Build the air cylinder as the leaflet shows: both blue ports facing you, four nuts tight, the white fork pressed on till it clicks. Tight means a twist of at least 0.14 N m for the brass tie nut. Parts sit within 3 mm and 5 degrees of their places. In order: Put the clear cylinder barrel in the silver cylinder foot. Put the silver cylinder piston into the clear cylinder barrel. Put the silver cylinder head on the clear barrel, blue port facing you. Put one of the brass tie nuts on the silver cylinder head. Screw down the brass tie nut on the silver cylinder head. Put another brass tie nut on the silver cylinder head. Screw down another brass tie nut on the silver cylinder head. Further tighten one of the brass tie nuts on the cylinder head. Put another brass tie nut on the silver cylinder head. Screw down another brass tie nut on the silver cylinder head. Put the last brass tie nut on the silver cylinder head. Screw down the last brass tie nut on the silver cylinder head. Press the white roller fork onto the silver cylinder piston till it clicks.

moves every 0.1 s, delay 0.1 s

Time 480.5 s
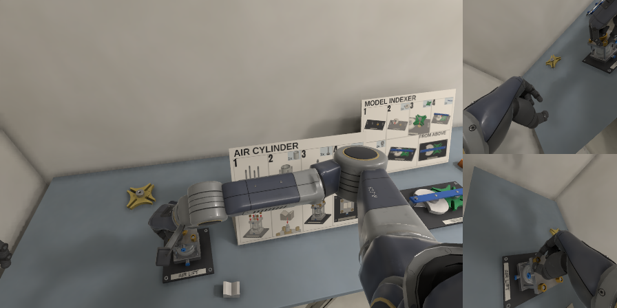C542 R461637321500600500412500547002t515534624i516559625m506544574r490540565l479539559e561584328 L392611291500600500496500400012t515472624i515434625m507456574r490460566l479461560e380570188 E482542

R501499499500521500500t502519493i503479491m500500497r500500497e484509500
R501499499500527500500t503520492i505477490m500500497r500500497l501501497
R501499499500531500500i504478490m500500497e471511500
R501499499500534500500t503519493i504479491m500500497r500500497
R501499499500535500500t503518493i504480492m500500497r500501497l500500498
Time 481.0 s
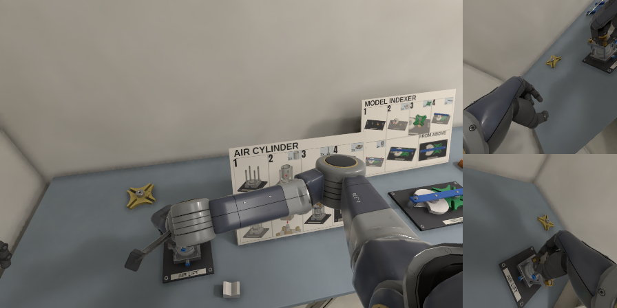C542 R461637321500600500437500578000t515536623i516558625m506544570r490540561l479540555e552589327 L392610291500600500496500400012t515472624i515434625m507456574r490460566l479461560e380570188 E482542

R500499498500530500500i501481492m500500497l500500498e465508495
R500499498500517499500t504516494i499483493m500500497r500501497l500500498
Rt506515495i498484493m501500497l500501498
Rt507514495i502485494m501500497r500501498
Rt507513496i502487495m500501498
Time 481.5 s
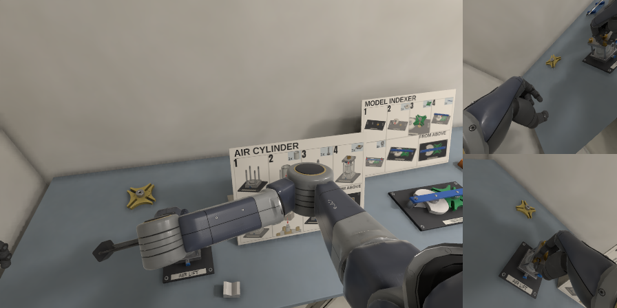C542 R461637321500600500474500597001t513535623i516557625m506544565r490541557l479540552e540592326 L392611291500600500496500400012t515472624i515434625m507456574r490460566l479461560e381570188 E482542

Rt504509498i501491497
Rt500502499i500498499m500500501r500500501
R501499499500493500500t499499500i500501500
R501500499500475500500t499498500i500502500
R502500500500459500500t500496500i500503500e543485506
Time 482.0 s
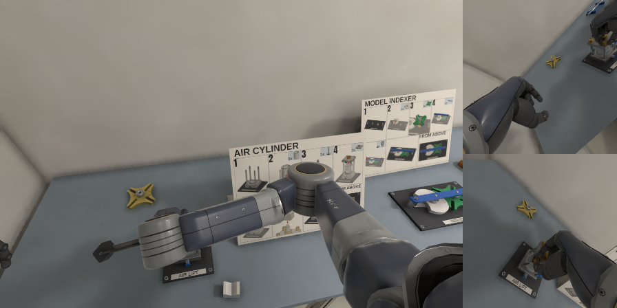C542 R461637321500600500470500595003t513534624i516559625m507545564r490542557l478541551e541592326 L392611291500600500496501400012t515472624i515434625m507456574r490460566l479461560e381570188 E482542

R503500500500452500500t500496500i500503500
R502500500500452501500i500503500e542478502
R501500499499455501500t500499500
R501499499499459501500i499502500m500500501r500499500l500499501e520468504
R501498500500472501500t501500500m500500502r500499502l500500503
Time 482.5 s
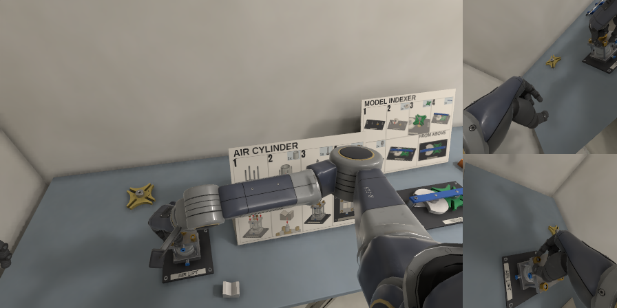C542 R461637321501600500410501543009t513530624i516563625m507545564r490542557l479541551e561582328 L392610291500600500496501400012t515472624i515434625m507456574r490460566l479461560e380570188 E482542

Rt501499500l500500503
Rm500497504r499501504l500499502
Rt501499501m500498505r500500504l501498503
Rt501500501i500498500m499500508r500499507l501499505
Rt501504500i500495500r500499505
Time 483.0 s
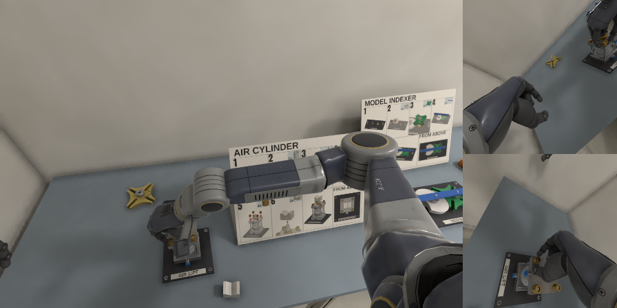C542 R461636321500600500402500519009t514529624i515565625m507542569r490541561l478539555e564575329 L392610291500600500496501400012t515472624i515434625m507456574r490460566l479461560e380570188 E482542

Rt501505500
R501500500500501500500t501505500i501495500l500500501
R501500499500502500500t500501500i500498500
R501499499500506501500t501508497i502490496m500500498r500500499l500500499
R501499499500511501500t502517493i503482492m500500497r500500497l500500497
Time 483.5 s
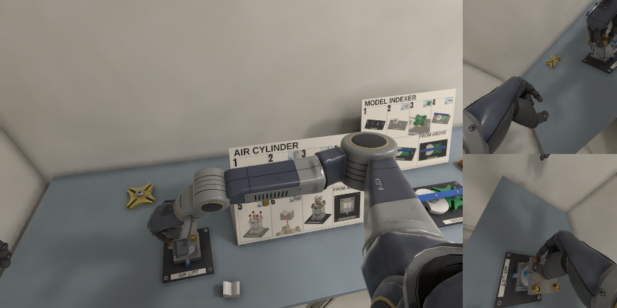C542 R461636321500600500402500522004t515533624i516560626m506544574r490540566l479539559e564576329 L392610291500600500496500400012t515472624i515434625m507456574r490460566l479461560e380570188 E482542

R501500499500518500500t503521492i504479491l501500497
R501499498500524500500t503523490i504477489m500500497r500500497l501501497e488510500
R501499498500529500500t505529486i505472485m500500497r500500497l501501498
R501499498500533500500t506528487m500500497l501501498
R501499499501535499500t508527488i504472486m500500497r500500497l500500498e470515500
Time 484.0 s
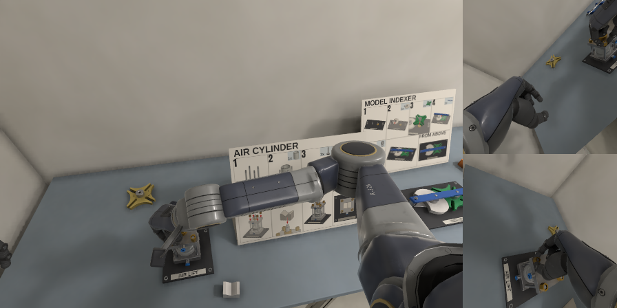C542 R461637320499600499420500560000t511536623i517557624m506544570r490540562l479540555e557584328 L392610291500600500496500400012t515472624i515434625m507456574r490460566l479461560e380570188 E482542

R501499499501534499500t509526489i505474488m500500497l500500498
R502499499500524500500t510525490i505476489m500500497r500501497l500500498
R503499500500511500500t512522491i504479491m500500497l500501498
Rt512519493i503482493m500500497r500501498
R503499499t512516494i503485494m500500497r500501498
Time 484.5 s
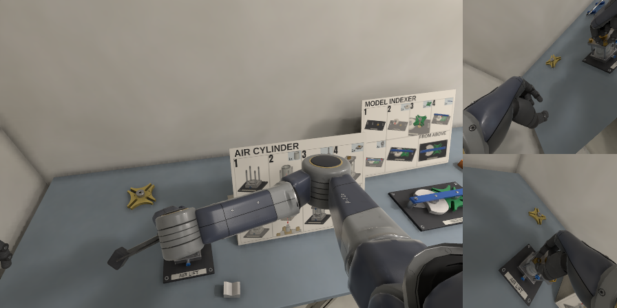C542 R461637321499600500452500587000t509536623i516557625m506544566r490541558l479540552e548589328 L392611291500600500496500400012t515472624i515434625m507456574r490460566l479461560e381570188 E482542

Rt510514495i502487495l500501499
Rt504506499i501494498m500501500r500501500
R502499499500498500500t498500500i499500500m500500502r500499501l500500501
R502500500500484500500t498499500i499501500l500499501e515490503
R502500500500464499500t499498500i499502500
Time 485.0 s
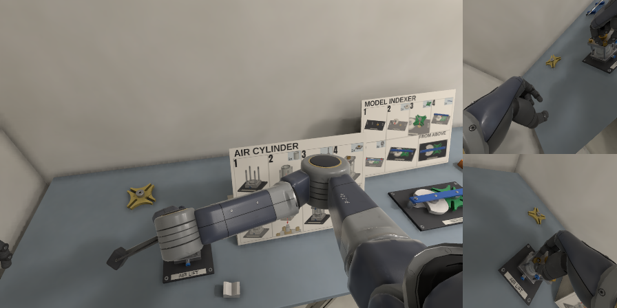C542 R461637321500600500451500587003t511534624i516559625m506545564r490542557l478542551e547588328 L392611291500600500496500400012t515472624i515434625m507456574r490460566l479461560e381570188 E482542

R503499500500455500500t500496500i499503500e538480501
R502500499499454500500i499504500e532472502
R501500499499457501500i500503499e520467503
R501499500500462501500
R501499501500466501500
